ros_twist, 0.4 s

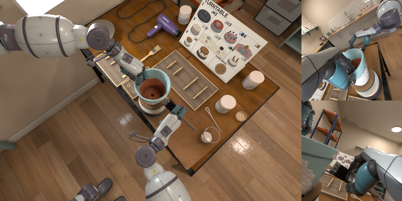R 736 42 939, 70 19 -69, 71 -10 69, 41, tips 22 28 153, 33 90 155, 9 89 154. L 704 269 996, 6 -13 -99, -40 91 -14, 0, tips 22 -47 152, 34 -67 154, 9 -67 154. Base. Camera 513 -40 1695, 22 26 -94, 73 -68 -1

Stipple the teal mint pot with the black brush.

right_twist: {linear: {x: -0.087, y: 0.023, z: -0.002}, angular: {x: 0.03, y: -0.05, z: -0.52}}
right_gripper: {position: 0.026}
right_thumb: {thumb_x: 0.000, thumb_y: 0.000, thumb_z: 0.000}
right_index: {index_x: 0.000, index_y: 0.000, index_z: 0.000}
right_middle: {middle_x: 0.000, middle_y: 0.000, middle_z: 0.000}
left_twist: {linear: {x: 0.000, y: 0.000, z: 0.000}, angular: {x: 0.00, y: 0.00, z: 0.00}}
left_gripper: {position: 0.000}
left_thumb: {thumb_x: 0.000, thumb_y: 0.000, thumb_z: 0.000}
left_index: {index_x: 0.000, index_y: 0.000, index_z: 0.000}
left_middle: {middle_x: 0.000, middle_y: 0.000, middle_z: 0.000}
cmd_vel: {linear: {x: 0.000, y: 0.000}, angular: {z: 0.000}}
